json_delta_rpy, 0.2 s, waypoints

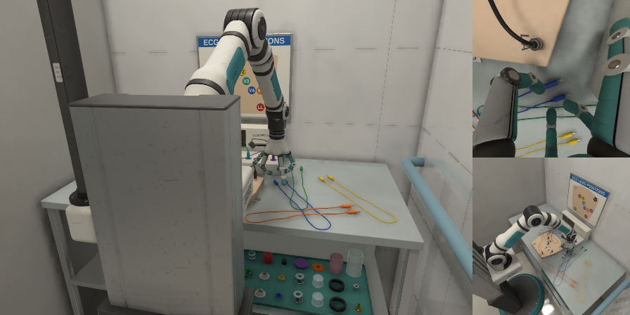R 625 -116 48, 0 0 -100, 63 -77 0, 40, tips 0 -28 132, 113 -37 129, 17 23 133, -16 23 133, -108 -36 134. Base. Camera -580 -251 570, 91 23 -35, 23 -97 -3

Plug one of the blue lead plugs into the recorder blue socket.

{"arm": {"position": {"x": -0.5, "y": -0.5, "z": -15.5}, "rotation": {"roll": 0.4, "pitch": -0.2, "yaw": -0.8}, "grip": 0.23, "thumb": {"thumb_x": 0.0, "thumb_y": 2.6, "thumb_z": -1.0}, "index": {"index_x": -1.0, "index_y": 0.5, "index_z": 1.0}, "middle": {"middle_x": -1.0, "middle_y": -2.0, "middle_z": -1.0}, "ring": {"ring_x": 1.1, "ring_y": -2.6, "ring_z": -1.0}, "little": {"little_x": -4.5, "little_y": -1.0, "little_z": -4.0}}, "base": {"forward": 0.0, "left": 0.3, "turn_left": 0.0}}
